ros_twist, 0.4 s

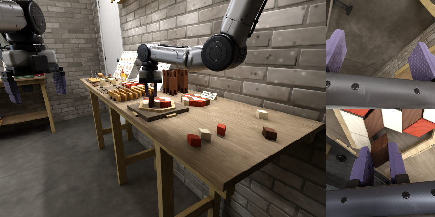R 488 -310 91, 0 0 -100, -80 -61 0, 25. L 517 106 178, 0 0 -100, 0 -100 0, 94. Base. Camera 0 294 274, 55 -78 -31, -82 -57 -3

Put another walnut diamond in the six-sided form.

right_twist: {linear: {x: 0.006, y: -0.003, z: -0.029}, angular: {x: 0.00, y: 0.00, z: 0.00}}
right_gripper: {position: 0.000}
left_twist: {linear: {x: 0.000, y: 0.000, z: 0.000}, angular: {x: 0.00, y: 0.00, z: 0.00}}
left_gripper: {position: 0.094}
cmd_vel: {linear: {x: 0.000, y: 0.000}, angular: {z: 0.000}}
